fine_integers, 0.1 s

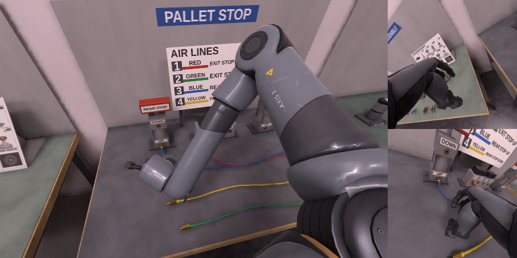R 495 -119 62, 15 12 -98, 64 -77 0, 15, tips 17 24 108, 26 68 109, 6 44 75, -13 40 67. L 439 373 288, 0 0 -100, -100 0 0, 38, tips 17 -9 123, 27 -84 125, 6 -44 75, -13 -40 67. Base. Head -28 42. Camera 124 -39 618, 66 -35 -67, -47 -88 0
49457,-11871,6216,-28806,-10456,-2884,1520,1710,2435,10760,2594,6840,10855,560,4369,7476,-1312,4038,6663,43907,37296,28841,-22259,22153,13,3822,1664,-916,12341,2692,-8380,12490,560,-4395,7455,-1313,-4049,6663,0,0,0,-4889,7323

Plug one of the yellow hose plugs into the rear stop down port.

46186,-11577,4905,-28076,-12034,-2812,1491,1716,2429,10761,2554,6774,10849,560,4357,7471,-1326,4028,6616,43913,37323,28831,-22260,22148,20,3834,1675,-908,12341,2727,-8395,12492,560,-4396,7465,-1348,-4040,6618,18,0,2,-4873,7329
